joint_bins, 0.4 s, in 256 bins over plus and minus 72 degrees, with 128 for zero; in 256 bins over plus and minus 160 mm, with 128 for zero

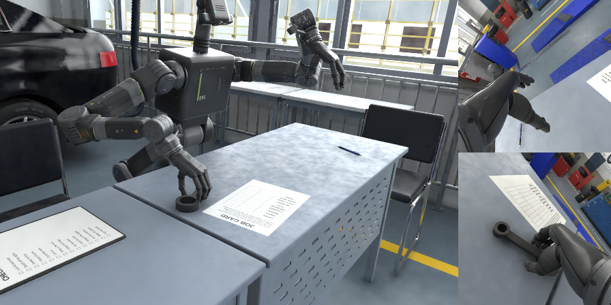R joints -19 63 24 123 70 -61 -4, 387 -384 767, 0 0 -100, 92 39 0, 42, tips 15 18 125, 21 75 125, 4 75 126, -12 77 122, -28 79 109. L joints 100 16 -50 92 53 -114 55, 549 62 1078, 0 0 -100, -100 0 0, 96, tips 15 12 123, 21 -106 124, 4 -106 125, -13 -107 122, -28 -104 102. Torso joints 190. Camera 1092 -1126 1259, -58 75 -33, 78 63 5

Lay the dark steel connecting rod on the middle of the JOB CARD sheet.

128 128 128 128 128 128 128 73 128 133 128 128 124 128 128 122 128 128 131 128 128 131 128 128 128 128 128 128 128 128 255 128 128 128 128 128 128 128 128 128 128 128 128 128 128 128 128
